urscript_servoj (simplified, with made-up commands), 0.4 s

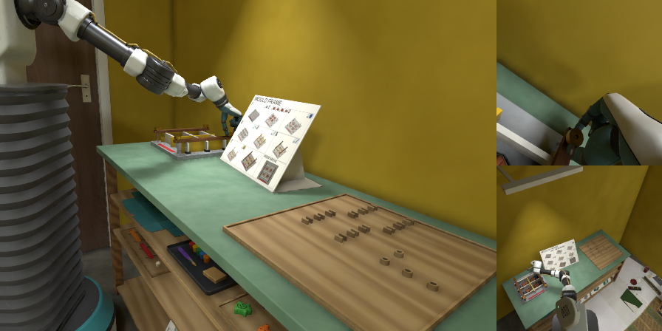R joints 2 57 69 29 -54 52, 390 -712 874, 0 0 -100, 54 -84 0, 10, tips 15 29 124, 15 65 125, 7 44 70, -10 40 62, -21 40 56. Torso joints 395. Base. Camera -1048 -721 1126, 96 -5 -27, -4 -100 5
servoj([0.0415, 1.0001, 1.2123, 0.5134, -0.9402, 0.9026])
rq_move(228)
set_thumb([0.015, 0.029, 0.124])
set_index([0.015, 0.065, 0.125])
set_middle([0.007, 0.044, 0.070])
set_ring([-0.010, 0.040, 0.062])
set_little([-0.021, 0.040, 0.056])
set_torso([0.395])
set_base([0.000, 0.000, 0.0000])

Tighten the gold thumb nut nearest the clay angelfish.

servoj([0.1824, 0.8972, 1.1466, 0.2967, -1.1415, 1.1389])
rq_move(255)
set_thumb([0.019, 0.064, 0.108])
set_index([0.022, 0.028, 0.107])
set_middle([0.007, 0.044, 0.065])
set_ring([-0.010, 0.041, 0.058])
set_little([-0.021, 0.040, 0.054])
set_base([0.000, 0.000, 0.0001])
